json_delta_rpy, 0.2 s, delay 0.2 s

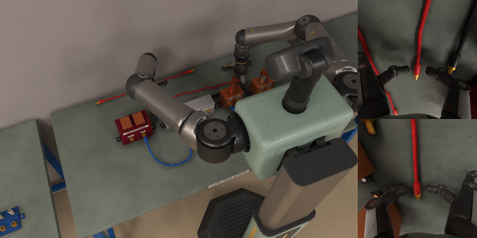R 598 -165 8, 0 -4 -100, 100 -9 0, 30, tips 0 -25 129, 23 101 131, 0 23 130, -23 103 129. L 646 310 12, 5 3 -100, -99 9 -5, 31, tips 0 25 129, 23 -102 130, 0 -23 130, -23 -103 129. Base. Camera -351 479 1372, 52 -16 -84, -36 -93 -4

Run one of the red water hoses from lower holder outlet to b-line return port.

{"right": {"position": {"x": -0.7, "y": 0.5, "z": -2.1}}, "left": {"position": {"x": 0.2, "y": -0.7, "z": -3.6}}}
